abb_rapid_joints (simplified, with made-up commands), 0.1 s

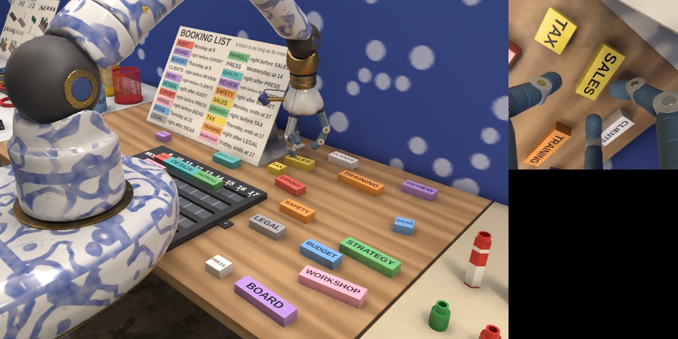R joints -9 57 -7 74 9 44 -7, 656 51 65, 10 1 -99, 99 10 10, 48, tips 0 -43 147, 23 14 147, -23 14 147. Torso joints 565. Base. Camera -199 -583 514, 66 61 -44, 68 -73 1
MoveAbsJ [-8.9,57.3,-7.0,73.6,8.9,43.6,-6.8], v10, fine, tool0;
g_MoveTo 47.9;
Set_thumb [0.0,-42.6,146.9];
Set_index [22.8,13.7,146.5];
Set_middle [-22.8,13.8,146.5];
Set_torso [565.4];
Set_base [0.0,0.0,0.0];

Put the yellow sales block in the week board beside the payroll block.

MoveAbsJ [-8.9,60.9,-6.9,68.2,8.8,44.8,-6.5], v300, fine, tool0;
g_MoveTo 47.5;
Set_thumb [0.0,-42.8,146.9];
Set_index [22.8,13.8,146.2];
Set_middle [-22.8,13.9,146.1];
